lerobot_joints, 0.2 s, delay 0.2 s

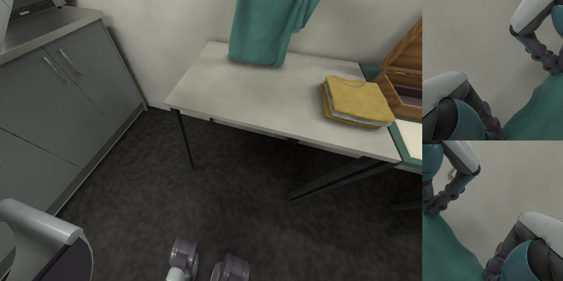R joints 139 34 -85 84 56 -54 37, 992 -68 341, 48 1 -88, 82 36 45, 0, tips 21 48 153, 30 61 154, 6 60 153. L joints 145 36 -94 84 60 -50 40, 992 98 343, 47 0 -89, -84 33 -44, 0, tips 21 -51 154, 32 -60 154, 6 -65 155. Torso joints 277. Base. Head 17 57. Camera 246 21 412, 52 16 -84, 29 -96 0
{"right_j1.pos": 139.1, "right_j2.pos": 33.6, "right_j3.pos": -84.5, "right_j4.pos": 83.9, "right_j5.pos": 56.3, "right_j6.pos": -53.7, "right_j7.pos": 36.9, "right_grip.pos": 0, "right_thumb_x.pos": 20.7, "right_thumb_y.pos": 48.4, "right_thumb_z.pos": 153.3, "right_index_x.pos": 29.7, "right_index_y.pos": 60.8, "right_index_z.pos": 154.3, "right_middle_x.pos": 5.9, "right_middle_y.pos": 60.1, "right_middle_z.pos": 153.3, "left_j1.pos": 145.3, "left_j2.pos": 35.7, "left_j3.pos": -93.7, "left_j4.pos": 84.1, "left_j5.pos": 60.5, "left_j6.pos": -49.9, "left_j7.pos": 40.3, "left_grip.pos": 0, "left_thumb_x.pos": 21.0, "left_thumb_y.pos": -50.9, "left_thumb_z.pos": 154.0, "left_index_x.pos": 31.6, "left_index_y.pos": -60.3, "left_index_z.pos": 154.3, "left_middle_x.pos": 6.4, "left_middle_y.pos": -65.2, "left_middle_z.pos": 155.3, "t1.pos": 276.6, "forward.pos": 0.0, "left.pos": 0.0, "turn_left.pos": 0.0, "pan.pos": 17.0, "tilt.pos": 56.8}

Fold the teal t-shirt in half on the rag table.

{"right_j1.pos": 136.7, "right_j2.pos": 38.4, "right_j3.pos": -84.8, "right_j4.pos": 95.4, "right_j5.pos": 50.8, "right_j6.pos": -56.3, "right_j7.pos": 44.3, "right_grip.pos": 0, "right_thumb_x.pos": 25.8, "right_thumb_y.pos": 80.7, "right_thumb_z.pos": 139.2, "right_index_x.pos": 28.4, "right_index_y.pos": 39.8, "right_index_z.pos": 144.7, "right_middle_x.pos": 6.8, "right_middle_y.pos": 52.2, "right_middle_z.pos": 148.9, "left_j1.pos": 144.4, "left_j2.pos": 40.6, "left_j3.pos": -95.2, "left_j4.pos": 95.5, "left_j5.pos": 54.4, "left_j6.pos": -51.9, "left_j7.pos": 48.5, "left_grip.pos": 0, "left_thumb_x.pos": 25.5, "left_thumb_y.pos": -85.2, "left_thumb_z.pos": 138.4, "left_index_x.pos": 27.9, "left_index_y.pos": -40.7, "left_index_z.pos": 144.9, "left_middle_x.pos": 7.0, "left_middle_y.pos": -52.7, "left_middle_z.pos": 148.4, "t1.pos": 274.2, "forward.pos": 0.0, "left.pos": -0.1, "turn_left.pos": 0.0, "pan.pos": 17.0, "tilt.pos": 56.8}
